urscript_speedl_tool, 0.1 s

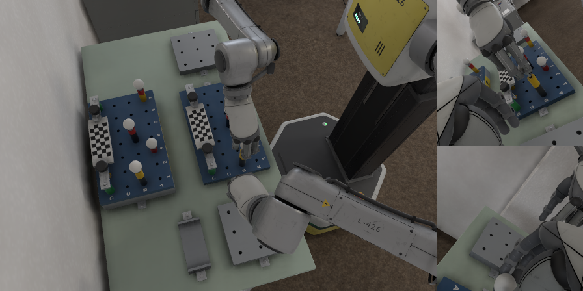R 68 797 418, 0 100 0, 18 0 -98, 24, tips 15 31 135, 26 71 136, 6 70 136, -11 45 64. L 68 777 252, -1 100 0, 43 0 -90, 32, tips 15 -26 134, 26 -75 136, 7 -75 136, -11 -44 71. Base. Camera 946, 0 89 46, 100 0 0

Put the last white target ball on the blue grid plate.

speedl(in_tool([0.007, -0.024, 0.000, 0.00, 0.00, 0.00]), a=5) # right
rq_move(233) # right
set_thumb([0.000, 0.000, 0.000]) # right
set_index([0.000, 0.000, 0.000]) # right
set_middle([0.000, 0.000, 0.000]) # right
set_ring([0.000, 0.000, 0.000]) # right
speedl(in_tool([0.004, -0.008, 0.000, 0.00, 0.00, 0.00]), a=5) # left
rq_move(175) # left
set_thumb([0.000, 0.000, 0.000]) # left
set_index([0.000, 0.000, 0.000]) # left
set_middle([0.000, 0.000, 0.000]) # left
set_ring([0.000, 0.000, 0.000]) # left
set_base([0.000, 0.000, 0.00])
